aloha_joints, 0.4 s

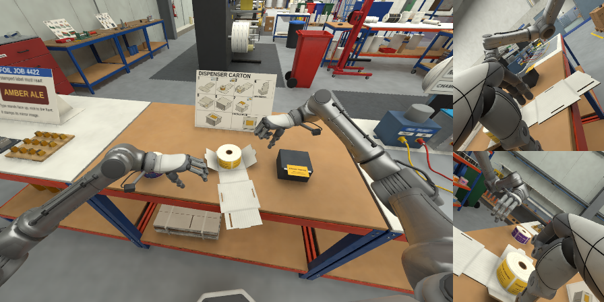R joints 41 48 -20 92 118 -77 -58, 625 -186 990, -2 50 -87, -4 87 50, 40, tips 9 -10 133, 23 45 69, 7 47 80, -11 43 71. L joints 29 49 -31 127 93 -52 -31, 495 68 949, 3 -47 -88, -5 88 -47, 78, tips 9 8 134, 24 -86 135, 6 -86 136, -11 -86 131. Torso joints 724. Base. Camera 138 -8 1427, 72 -7 -69, -9 -100 0
[0.503, 0.862, -0.547, 2.224, 1.625, -0.916, -0.540, 0.75, 0.009, 0.008, 0.134, 0.024, -0.086, 0.135, 0.006, -0.086, 0.136, -0.011, -0.086, 0.131, 0.720, 0.843, -0.353, 1.600, 2.068, -1.348, -1.018, 0.39, 0.009, -0.010, 0.133, 0.023, 0.045, 0.069, 0.007, 0.047, 0.080, -0.011, 0.043, 0.071, 0.724, 0.000, 0.000, 0.000]

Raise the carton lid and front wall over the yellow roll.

[0.346, 0.878, -0.528, 2.350, 1.616, -0.829, -0.548, 0.75, 0.009, 0.008, 0.133, 0.024, -0.086, 0.136, 0.006, -0.086, 0.136, -0.011, -0.086, 0.131, 0.721, 0.843, -0.353, 1.599, 2.068, -1.348, -1.018, 0.39, 0.009, -0.010, 0.134, 0.023, 0.045, 0.069, 0.007, 0.047, 0.081, -0.011, 0.043, 0.071, 0.724, 0.000, 0.000, 0.000]
